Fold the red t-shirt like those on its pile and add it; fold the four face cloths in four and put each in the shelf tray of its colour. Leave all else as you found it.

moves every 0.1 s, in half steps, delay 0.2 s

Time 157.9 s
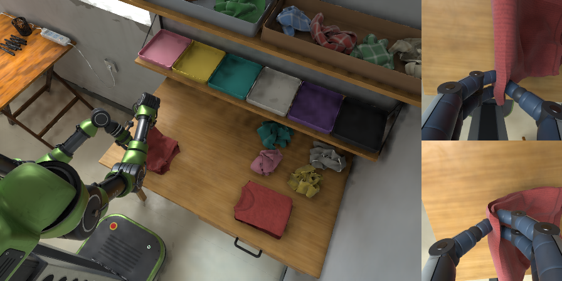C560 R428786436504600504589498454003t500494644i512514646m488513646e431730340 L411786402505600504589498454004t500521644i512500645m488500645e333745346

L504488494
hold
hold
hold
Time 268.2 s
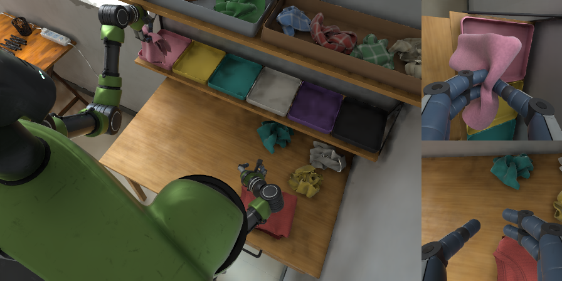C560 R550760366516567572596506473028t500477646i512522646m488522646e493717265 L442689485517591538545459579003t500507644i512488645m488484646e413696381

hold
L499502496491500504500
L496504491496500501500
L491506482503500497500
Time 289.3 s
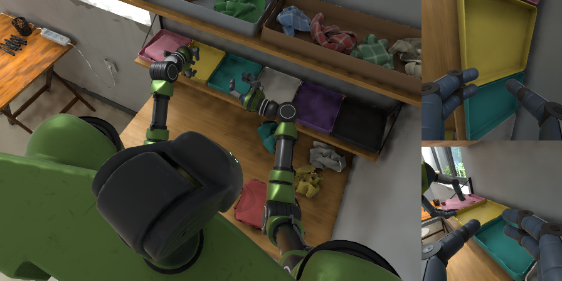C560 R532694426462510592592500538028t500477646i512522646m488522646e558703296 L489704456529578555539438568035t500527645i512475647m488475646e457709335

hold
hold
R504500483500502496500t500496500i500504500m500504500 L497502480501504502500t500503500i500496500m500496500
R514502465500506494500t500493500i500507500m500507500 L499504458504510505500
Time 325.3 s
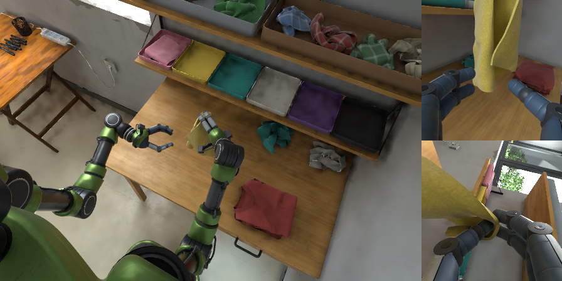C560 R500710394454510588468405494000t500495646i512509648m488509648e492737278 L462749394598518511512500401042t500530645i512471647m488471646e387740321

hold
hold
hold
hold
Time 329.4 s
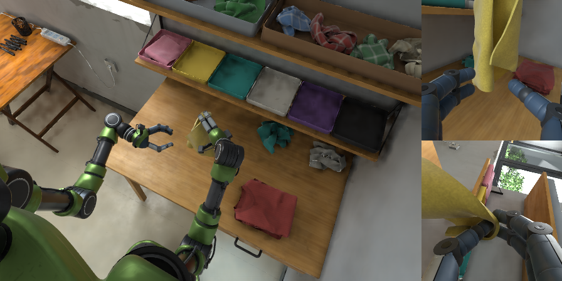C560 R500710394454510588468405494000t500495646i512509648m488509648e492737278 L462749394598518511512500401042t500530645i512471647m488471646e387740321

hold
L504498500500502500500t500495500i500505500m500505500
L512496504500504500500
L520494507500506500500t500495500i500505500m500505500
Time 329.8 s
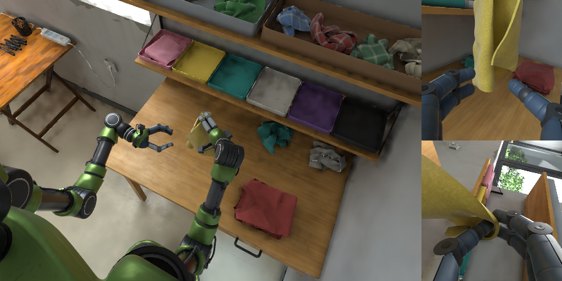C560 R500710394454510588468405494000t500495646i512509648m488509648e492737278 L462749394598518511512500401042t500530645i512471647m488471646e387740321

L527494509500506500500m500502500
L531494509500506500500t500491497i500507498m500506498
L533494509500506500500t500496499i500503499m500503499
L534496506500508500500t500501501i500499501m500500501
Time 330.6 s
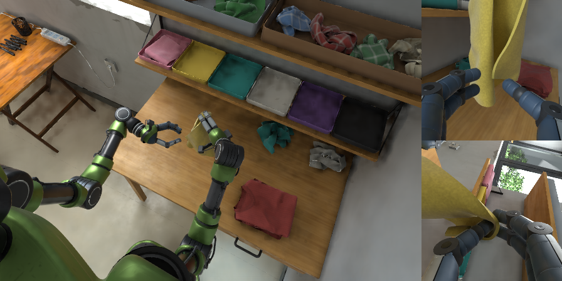C560 R500710394454510588468405494000t500495646i512509648m488509648e492737278 L472748397598517504504500400029t500523646i512477647m488477647e391738329

L533500485500508500500
L533500485500508500500
L530500484500506500500
L526500484500506500500
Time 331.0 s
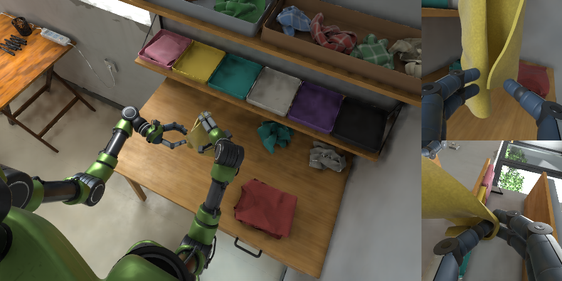C560 R500710394454510588468405494000t500495646i512509648m488509648e492737278 L477748395598517499499499400030t500524646i512477647m488477647e393736332

L520500486
hold
hold
hold
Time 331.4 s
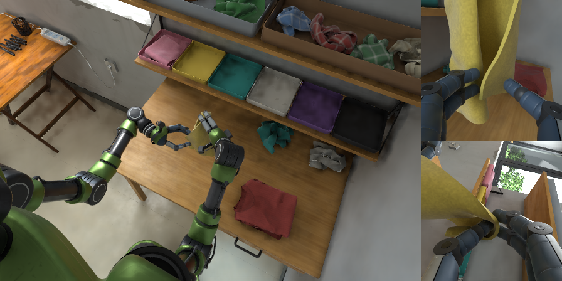C560 R500710394454510588468405494000t500495646i512509648m488509648e492737278 L482748393598517496496499400030t500524646i512477647m488477647e395736333

hold
hold
hold
hold
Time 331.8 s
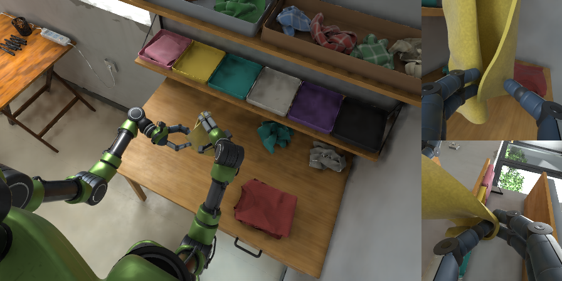C560 R500710394454510588468405494000t500495646i512509648m488509648e492737278 L482748393598517496496499400030t500524646i512477647m488477647e395736333

hold
hold
hold
hold
hold
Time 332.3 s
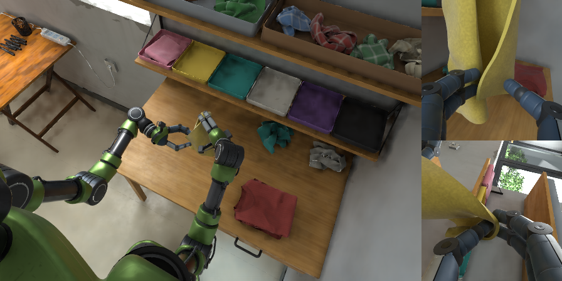C560 R500710394454510588468405494000t500495646i512509648m488509648e492737278 L482748393598517496496499400030t500524646i512477647m488477647e395736333

hold
hold
hold
hold
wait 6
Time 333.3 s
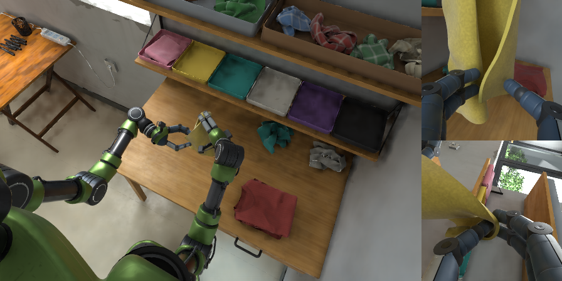C560 R500710394454510588468405494000t500495646i512509648m488509648e492737278 L482748393598517496496499400030t500524646i512477647m488477647e395736333

hold
hold
hold
hold
hold
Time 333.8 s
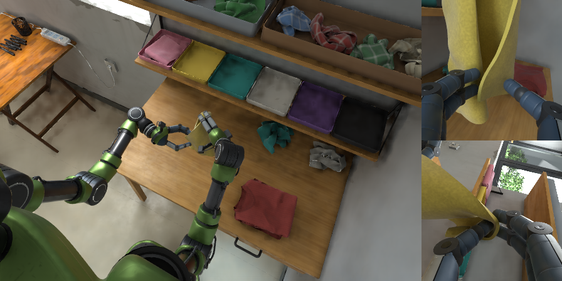C560 R500710394454510588468405494000t500495646i512509648m488509648e492737278 L482748393598517496496499400030t500524646i512477647m488477647e395736333

hold
hold
hold
hold
hold
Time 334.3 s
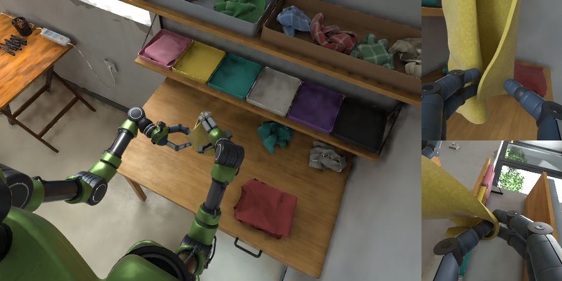C560 R500710394454510588468405494000t500495646i512509648m488509648e492737278 L482748393598517496496499400030t500524646i512477647m488477647e395736333

hold
hold
hold
hold
hold
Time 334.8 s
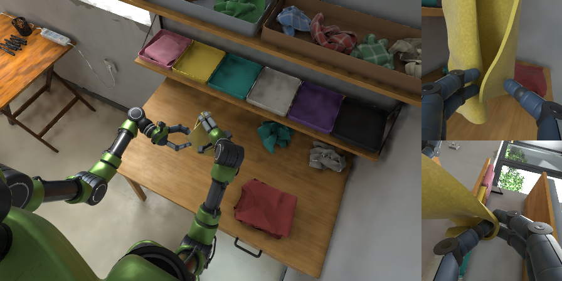C560 R500710394454510588468405494000t500495646i512509648m488509648e492737278 L482748393598517496496499400030t500524646i512477647m488477647e395736333

hold
hold
hold
hold
hold
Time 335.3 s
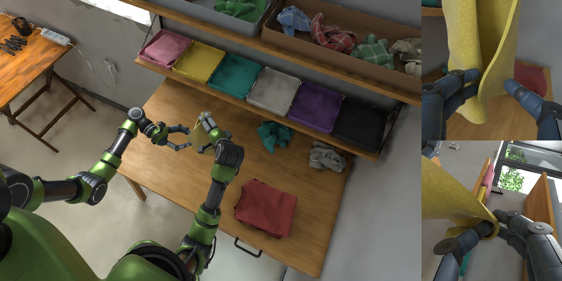C560 R500710394454510588468405494000t500495646i512509648m488509648e492737278 L482748393598517496496499400030t500524646i512477647m488477647e395736333

hold
Lt500494500i500505500m500506500
hold
Lt500494500i500505500m500506500
Lt500494500i500505500m500506500
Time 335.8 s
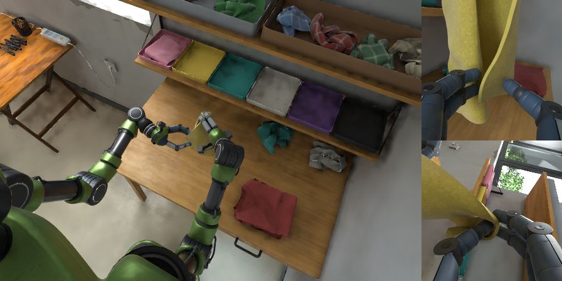C560 R500710394454510588468405494000t500495646i512509648m488509648e492737278 L482748393598517496496499400025t500521646i512479647m488480647e395736333

Lt500494500i500505500m500506500
Lt500494500i500505500m500506500
Lt500494500i500505500m500506500
Lt500494500i500505500m500506500
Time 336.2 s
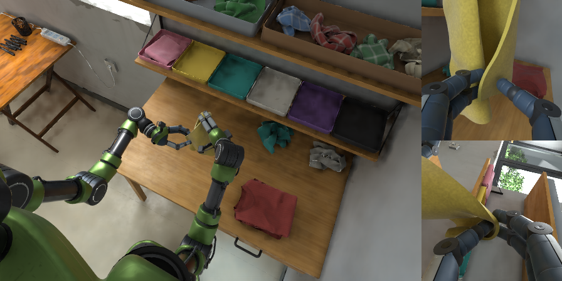C560 R500710394454510588468405494000t500495646i512509648m488509648e492737278 L482748393598517496496499400011t500514646i512485647m488487647e395736333

Lt500494500i500505500m500506500
Lt500494500i500505500m500507499
Lt500494499i500505500m500507499
Lt500497499i500506500m500508499
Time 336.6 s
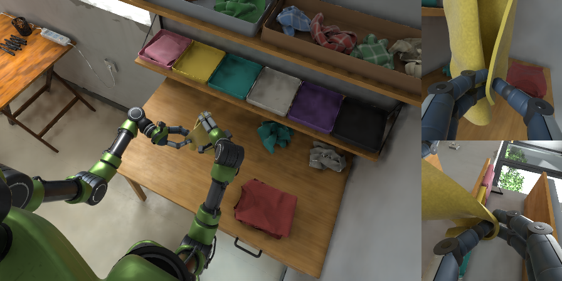C560 R500710394454510588468405494000t500495646i512509648m488509648e492737278 L482748393598517496496499400000t500508646i512490647m488492648e395736333

Li500507499m500504498
Li500508499
Lt500492497i500505498m500507497
Lt500487494i500508495m500512495
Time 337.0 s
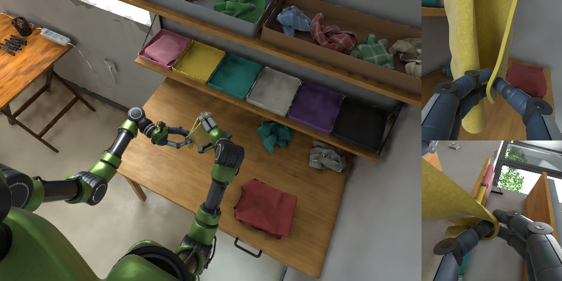C560 R500710394454510588468405494000t500495646i512509648m488509648e492737278 L482748393598517496496499400000t500509647i512493648m488493648e395736333

Lt500482491i500512493m500516493
Lt500481490i500514493m500517492
hold
Li500513494
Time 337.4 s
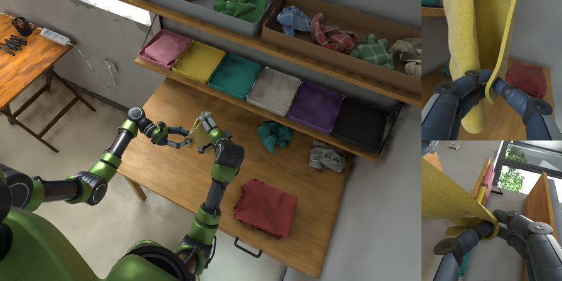C560 R500710394454510588468405494000t500495646i512509648m488509648e492737278 L482748393598517496496499400000t500508647i512494647m488494648e395736333

hold
hold
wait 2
R502502495498502505500 L493496498506500500500
R507504491494504511500 L485492499513498501500
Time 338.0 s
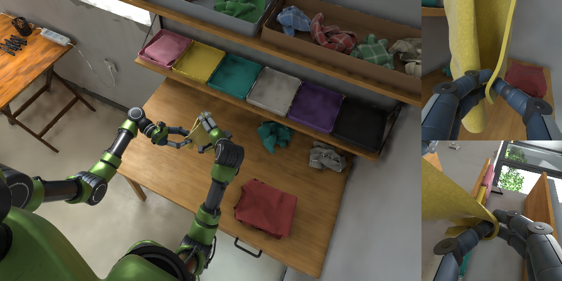C560 R500710394454510588468405494000t500495646i512509648m488509648e492737278 L482748393598517496496499400000t500508646i512494647m488494648e395736333

R514510486489506517500 L475486501522494502500
R519512482485506523500 L468482501529490504500
R520514479485508527500 L467478502533490502500
R518516480484508530500 L467478502536490503500
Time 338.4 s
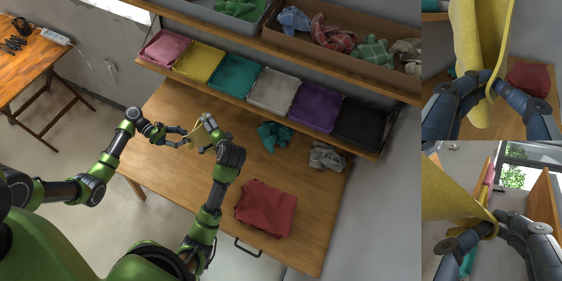C560 R501711392456511589474403499000t500495646i512509648m488509648e493737278 L480747393598518499498508400000t500508646i512494647m488494648e394736331

R516518481484508530500 L471476503536490503500
R515518483484508530500 L473476502536490503500
R513518484484508530500 L475474503536490503500
R512518487484508530500 L475474503536490503500
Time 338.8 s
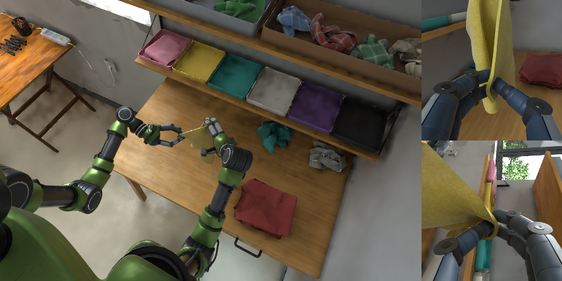C560 R505714389458512590492401509000t500495646i512509648m488509648e494737276 L474744394598520509503528404000t500508646i512494647m488494648e391739326

R508520488485508527500 L480472503536490503500
R506520489485510527500 L484472502535490502500
R503522490484508530500 L488472502536492503500
R499522492484508532500 L490472502534494506500
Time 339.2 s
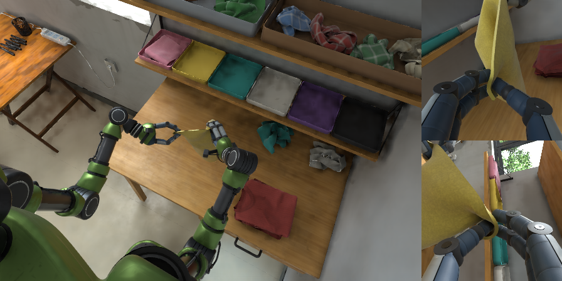C560 R507717388460513591509402518000t500495646i512509647m488509648e495738276 L470739395596519519508547412000t500507646i512494647m488494648e389740321

R498524494484506532500 L493470503535496508500
R498524494484506532500 L494468502535498508500
R498526494484506532500 L494468502535500508500
R498526494485506534500 L496466500535500508500
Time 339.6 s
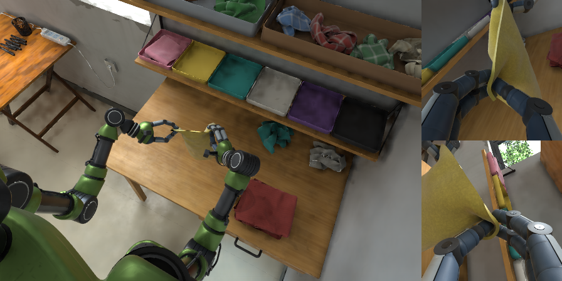C560 R507722387462515591528408527000t500495646i512509647m488509648e495738274 L469735396595517526509565424000t500507646i512494647m488494648e388741318

R496528495485506534500 L496466500535500508500
R496528495485506534500 L496466500535500508500
R496530495484506532500 L496466501536500510500
R495528493484506532500 L496466501536500510500
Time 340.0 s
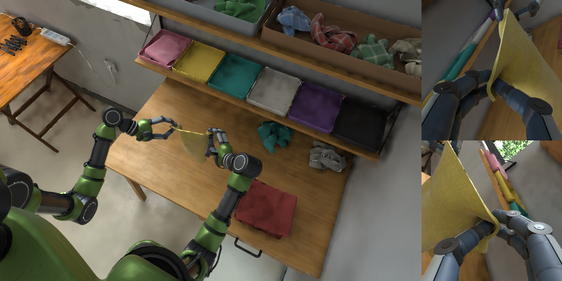C560 R507726386463516591546418533000t500495646i512509647m488509648e495738273 L468729397594516529506579439000t500507646i512494647m488495648e388741317

R495528493484506532500 L498466501536500510500
R493524494485504534500 L497466499535500508500
R493524494485504534500 L499466498533502509500
R493520494485504534500 L499466498533502509500
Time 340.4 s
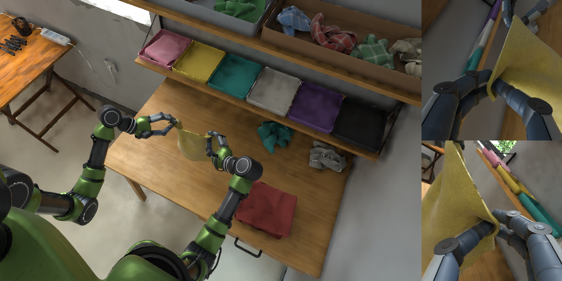C560 R506731385463517591562431538000t500495646i512509647m488509648e495739272 L468724398593515532500590457000t500507646i512494647m488495648e388741316

R492522495484502532500 L504462499533504507500
R488520496484500532500 L508460499533504507500
R482520498484498532500 L515460499530506506500
R477520500483496532500 L519460499530506506500
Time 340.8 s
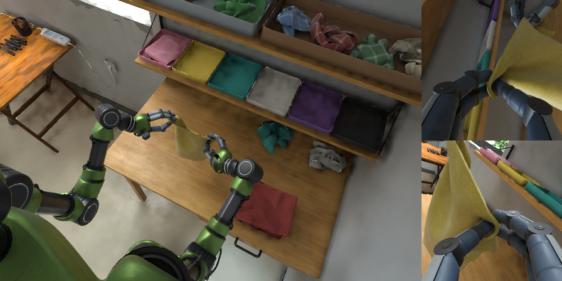C560 R505735385461518590574448543000t500495646i512509647m488509648e495739271 L468718398593513534495597476000t500507646i512494647m488495648e389741316

R472520504483496532500 L523462498530508506500
R468518506485496534500 L526462496531506507500
R464516507485498534500 L532462494531506507500
R462514508484498532500 L535462495530506506500
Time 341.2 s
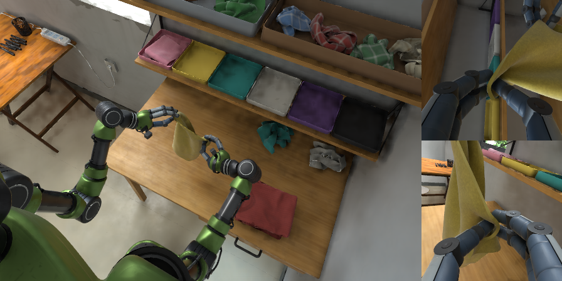C560 R501739385456519588582468548000t500495646i512508647m488509648e495738272 L472711398594510532491599493000t500507646i512494647m488495648e391740319

R466510507487498527500 L530468495526506505500
R474506504489498521500 L524478495520506503500
R484504502494498513500 L514486497
hold
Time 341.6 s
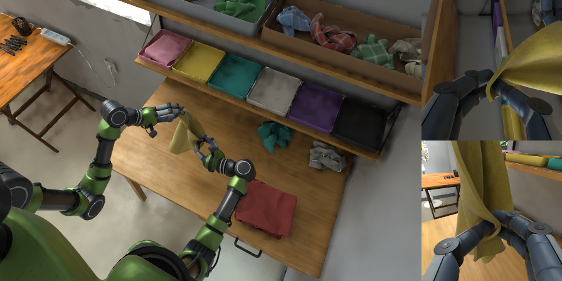C560 R495742387451518585585487551000t500495646i512508647m488509648e494738273 L477706397595509530487599510000t500507646i512494647m488495648e394739321

hold
hold
hold
hold
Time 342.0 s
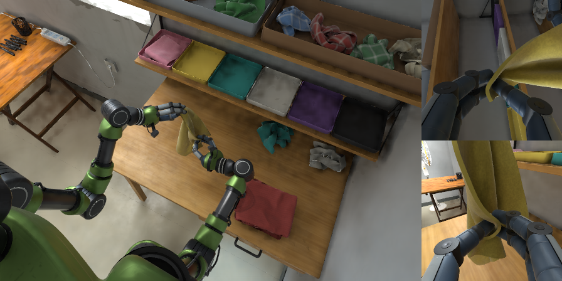C560 R493742387450518585585492552000t500495646i512509647m488509648e494738274 L479704397595508529487598514000t500507646i512494647m488495648e395739322

Rt500517491i500487494m500486494
Rt500506495i500495497m500495496
Rt500488499i500510499m500509499
Rt500477499i500519499m500518499
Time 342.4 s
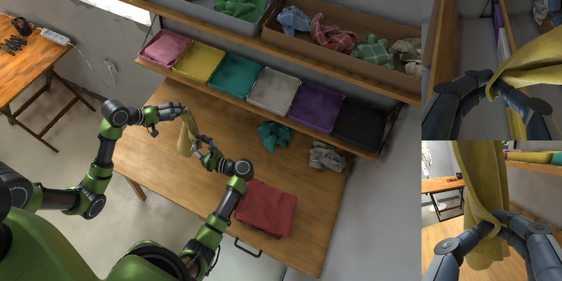C560 R493742387450518585585492552000t500495646i512509647m488509648e494738274 L478704397595508529487598514000t500507646i512494647m488495648e395739322

Rt500475500i500520500m500520500
Rt500485500i500513500m500513500
Rt500495500i500505500m500505500
hold
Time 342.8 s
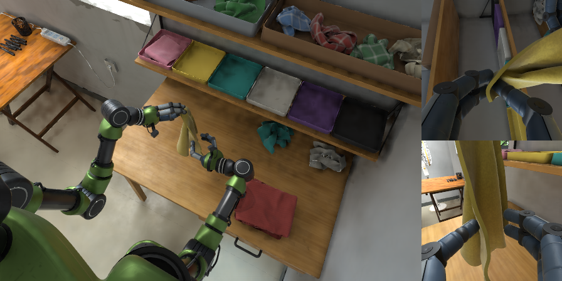C560 R493742387450518585585492552036t500473645i512526646m488525647e494738274 L478704397595508529487598514000t500507646i512494647m488495648e395739322

hold
hold
R499498496
R503498490
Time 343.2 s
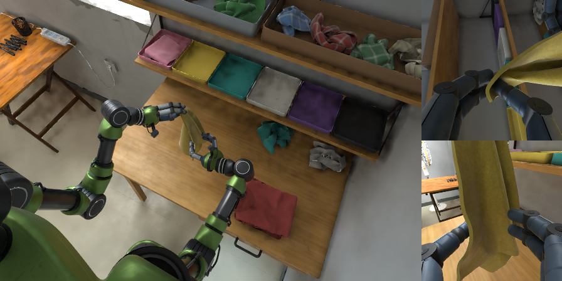C560 R493742387450518585585492552040t500471645i512528646m488528647e494738274 L478705397595508529487598514000t500507646i512494647m488495648e395739322

R508500482
R516504470
R520508462
R521516460499502503500
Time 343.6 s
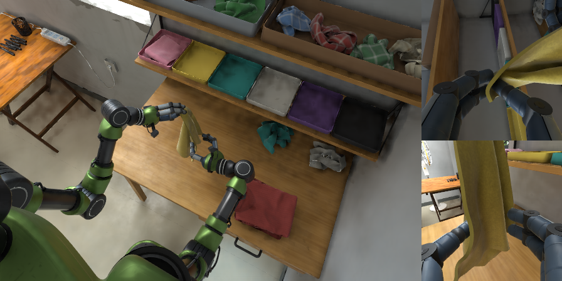C560 R494742386450518585585492552040t500471645i512528646m488528647e494738273 L478705397595508529487598514000t500507646i512494647m488495648e395739322

R518526463498504505500
R516536468496506506500
R512542476498506505500
R508546482498506505500
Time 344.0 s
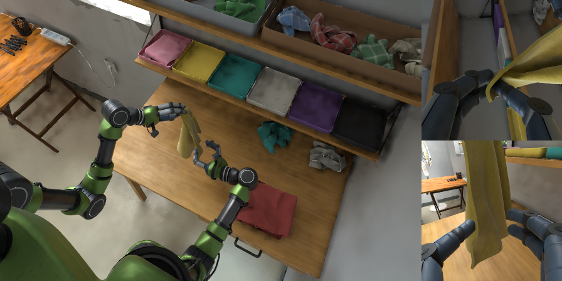C560 R498745379451518585586494551040t500471645i512528646m488528647e493740269 L478704397595508529487598514000t500507646i512494647m488495648e395739322

R506548487498506505500
R503550490498506505500
R501548491498504505500
R500542494
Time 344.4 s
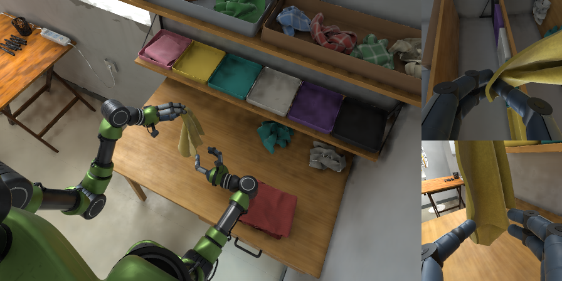C560 R500753377453517587588497548040t500471645i512528646m488528647e492740266 L478704397595508529487598514000t500507646i512494647m488495648e395739322

R499530496499502503500
R499518498
hold
hold
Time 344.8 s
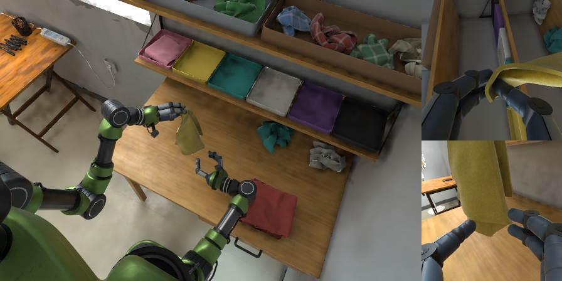C560 R500760376454517587589500546040t500471645i512528646m488528647e492741265 L479704397595508529487598514000t500507646i512494647m488495648e395739322

hold
hold
hold
hold
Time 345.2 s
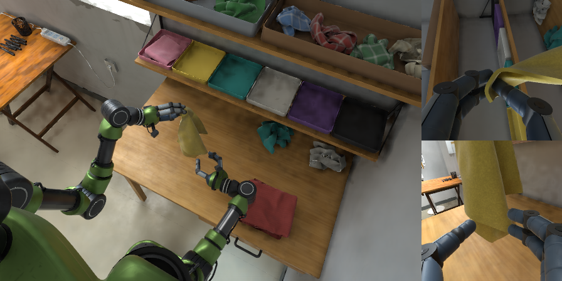C560 R500761376455517587589500546040t500471645i512528646m488528647e492741265 L478704397595508529487598514000t500507646i512494647m488495648e395739322

hold
hold
hold
hold
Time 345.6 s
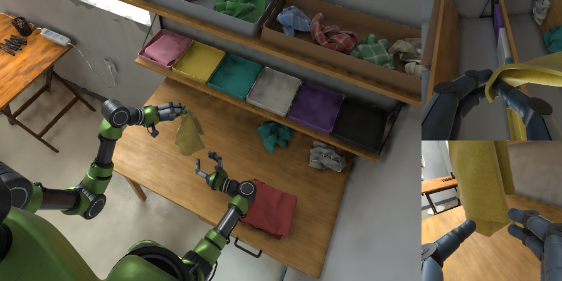C560 R500761376455517587589500546040t500471645i512528646m488528647e492741265 L479704397595508529487598514000t500507646i512494647m488495648e395739322

hold
hold
hold
hold
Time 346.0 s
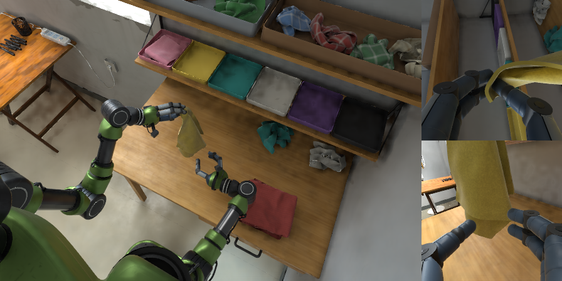C560 R500761376455517587589500546040t500471645i512528646m488528647e492741265 L479704397595508529487598514000t500507646i512494647m488495648e395739322

hold
hold
hold
hold
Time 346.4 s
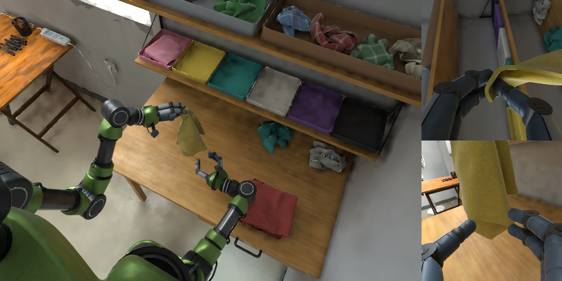C560 R500761376455517587589500546040t500471645i512528646m488528647e492741265 L479704397595508529487598514000t500507646i512494647m488495648e395739322

hold
hold
hold
hold
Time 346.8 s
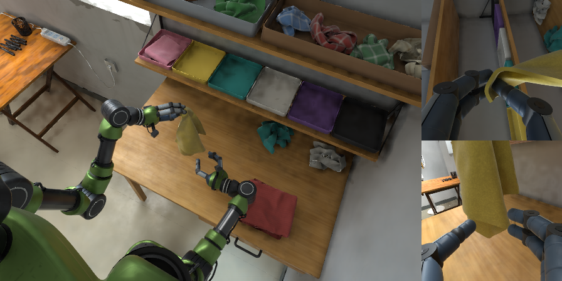C560 R500761376455517587589500546040t500471645i512528646m488528647e492741265 L479704397595508529487598514000t500507646i512494647m488495648e395739322

hold
hold
hold
hold
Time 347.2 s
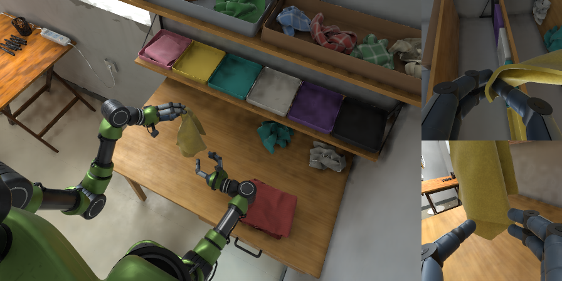C560 R500761376455517587589500546040t500471645i512528646m488528647e492741265 L479704397595508529487598514000t500507646i512494647m488495648e395739322

hold
hold
hold
hold
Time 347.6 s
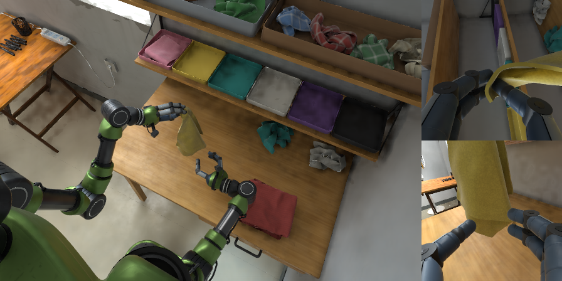C560 R500761376455517587589500546040t500471645i512528646m488528647e492741265 L479704397595508529487598514000t500507646i512494647m488495648e395739322

hold
hold
hold
hold
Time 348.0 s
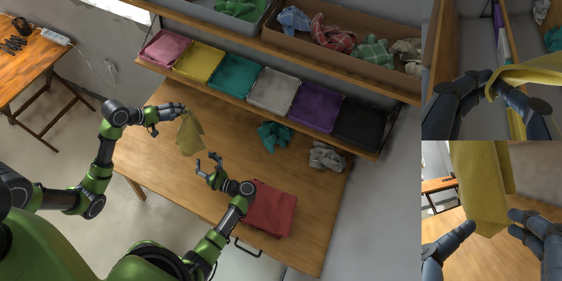C560 R500761376455517587589500546040t500471645i512528646m488528647e492741265 L479704397595508529487598514000t500507646i512494647m488495648e395739322

hold
hold
hold
hold
